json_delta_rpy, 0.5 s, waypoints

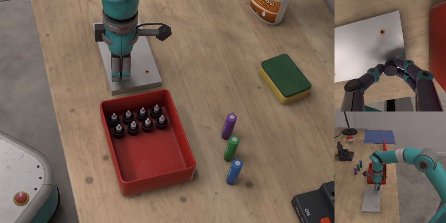R 172 -439 40, 0 0 -100, -83 -56 0, 15, tips 0 -16 122, 10 13 123, -10 14 123. Camera -379 -769 832, 53 21 -82, 47 -88 8

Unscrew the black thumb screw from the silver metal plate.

{"arm": {"position": {"x": -0.5, "y": 0.1, "z": 1.1}, "rotation": {"roll": 0.0, "pitch": 0.0, "yaw": 64.6}, "grip": 0.00, "thumb": {"thumb_x": 0.0, "thumb_y": 7.8, "thumb_z": -2.7}, "index": {"index_x": 0.0, "index_y": -4.3, "index_z": -1.5}, "middle": {"middle_x": 0.0, "middle_y": -4.1, "middle_z": -1.4}}}
